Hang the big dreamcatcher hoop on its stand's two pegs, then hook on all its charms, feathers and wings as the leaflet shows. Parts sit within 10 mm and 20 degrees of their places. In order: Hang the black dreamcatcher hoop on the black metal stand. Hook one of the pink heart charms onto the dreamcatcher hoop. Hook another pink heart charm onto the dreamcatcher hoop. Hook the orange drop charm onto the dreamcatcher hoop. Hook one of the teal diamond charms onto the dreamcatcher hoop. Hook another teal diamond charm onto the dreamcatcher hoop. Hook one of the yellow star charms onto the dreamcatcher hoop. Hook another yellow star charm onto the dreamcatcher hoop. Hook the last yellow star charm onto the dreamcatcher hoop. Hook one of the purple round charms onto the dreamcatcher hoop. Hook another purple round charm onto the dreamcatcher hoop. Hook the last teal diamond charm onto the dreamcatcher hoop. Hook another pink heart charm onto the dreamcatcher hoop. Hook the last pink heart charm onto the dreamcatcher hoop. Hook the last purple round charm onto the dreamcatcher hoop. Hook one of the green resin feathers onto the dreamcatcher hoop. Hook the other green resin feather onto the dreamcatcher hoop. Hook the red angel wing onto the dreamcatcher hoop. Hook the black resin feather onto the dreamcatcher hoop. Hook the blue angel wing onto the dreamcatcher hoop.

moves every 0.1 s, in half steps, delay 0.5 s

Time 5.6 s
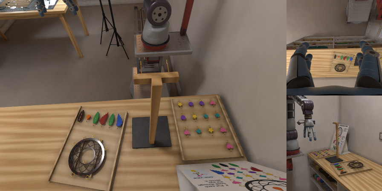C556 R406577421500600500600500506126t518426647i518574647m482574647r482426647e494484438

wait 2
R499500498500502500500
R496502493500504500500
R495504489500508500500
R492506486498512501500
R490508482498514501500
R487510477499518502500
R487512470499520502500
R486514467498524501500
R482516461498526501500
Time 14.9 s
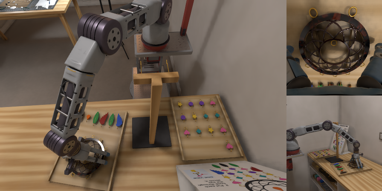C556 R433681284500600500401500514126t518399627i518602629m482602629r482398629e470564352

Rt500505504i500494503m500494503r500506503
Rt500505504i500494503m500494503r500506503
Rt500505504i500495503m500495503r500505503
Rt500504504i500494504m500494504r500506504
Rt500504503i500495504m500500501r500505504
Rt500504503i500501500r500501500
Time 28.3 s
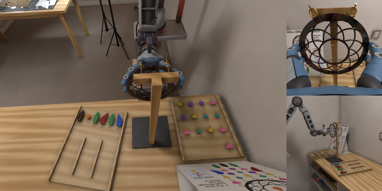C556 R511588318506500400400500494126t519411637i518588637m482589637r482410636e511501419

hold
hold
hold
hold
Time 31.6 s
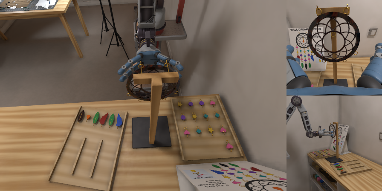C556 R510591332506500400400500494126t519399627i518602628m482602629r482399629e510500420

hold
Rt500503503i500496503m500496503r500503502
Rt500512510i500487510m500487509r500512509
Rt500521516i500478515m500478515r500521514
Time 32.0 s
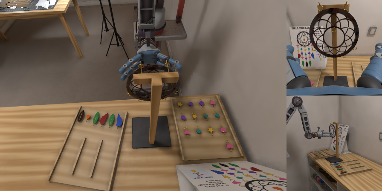C556 R510593334506500400400500494126t519399627i518602628m482602629r482399629e509501419

Rt500523516i500476515m500476515r500524515
Ri500482510m500482510
hold
hold
hold
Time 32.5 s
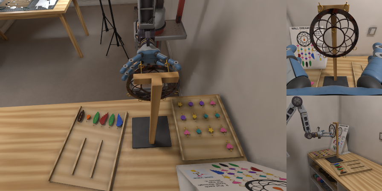C556 R510593334506500400400500494126t519410636i518592636m482592637r482408636e509501419

R514508498504498501500t500502500i500497500m500498500r500503500
R528518496509496502500t500503501i500495502m500495502r500505502
R551532495516496504500t500508502i500488504m500488504r500512504
R565542495520494504500t500501500i500498500m500498500r500502500
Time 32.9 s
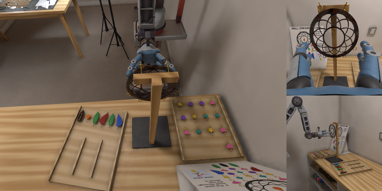C556 R510593334506500400400500494126t519426647i518575646m482574646r482425646e509501419

R580548497524492503500t500503499i500497499m500497499r500503499
R583552498528492502500t500504499i500497498m500497498r500503498
R584556502530492504500t500509499i500492499m500492499r500508499
R581556505530492504500t500510499i500490499m500490499r500510499
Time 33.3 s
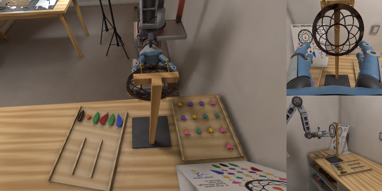C556 R515597333508506400400499492124t519429648i518570648m482570648r482430648e512501419

R575556507533492505500t500509499i500490499m500490499r500510499
R567556509535492504500t500507500i500490500m500490500r500510500
R549554510535492504500t500506500i500489500m500490500r500510500
R533550511535494506500t500506500i500489500m500489500r500511500
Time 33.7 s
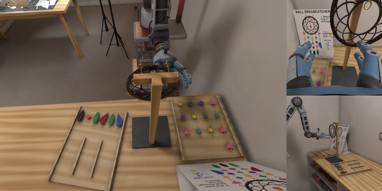C556 R532608333513524404401499487111t519436647i518563647m482563647r482437647e522501418

R519550507537496506500t500507500i500488500m500488500r500512500
R515550502537498506500t500508500i500489500m500489500r500512500
R510552493537500506500t500508500i500495500m500495500r500505500
R513552488535500506500t500508500i500495500m500495500r500505500
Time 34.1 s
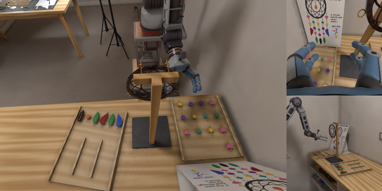C556 R546620335517546413402500481089t519446647i518551647m482551647r482449647e530502419

R513552480535500506500t500508500i500497500r500503500
R515548475535500506500t500505500i500496500m500496500r500504500
R516548468535502504500t500505500
R517548466535504504500t500502500i500496500m500496500r500504500
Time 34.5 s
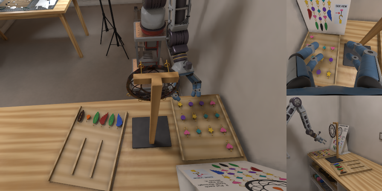C556 R550632336515567428402501480067t519455646i518538647m482539647r482462647e532503418

R516548462535506504500t500507499i500489498m500489498r500511498
R513546461533506505500t500502500i500498500m500498500r500502500
R512546457531506505500t500502500i500498500m500498500r500502500
R511546459531506505500t500501501i500503501m500503501r500497501
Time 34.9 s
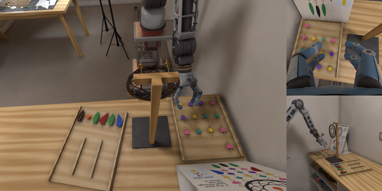C556 R553642331512584447402502480056t519463647i518535647m482535647r482465647e534508412

R512542463531506505500
R511540466531508505500t500501500m500501500
R512536469528508504500t500501500
R509534474526508505500
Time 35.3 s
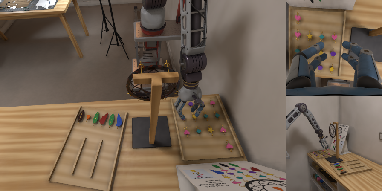C556 R555653324507594468401502485047t519467646i518530646m482530646r482470646e537519401

R505522482520506504500
R503516489514504504500
R501506496507502502500
hold
